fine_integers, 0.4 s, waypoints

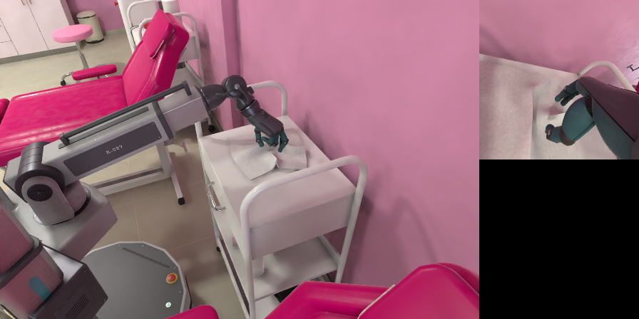R 486 -498 819, -1 -1 -100, 4 -100 1, 50, tips 15 15 122, 24 80 123, 6 80 123, -8 31 78, -18 32 70. Camera -300 -795 1453, 68 36 -63, 42 -90 -7
48581,-49826,81881,31355,588,-133,4982,1526,1503,12168,2364,7953,12329,608,8018,12291,-842,3143,7809,-1822,3244,7001

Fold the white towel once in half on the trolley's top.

47457,-50729,82090,30476,7475,-22,5026,1551,1519,12159,2425,7967,12325,626,8054,12298,-842,3134,7779,-1796,3266,7049
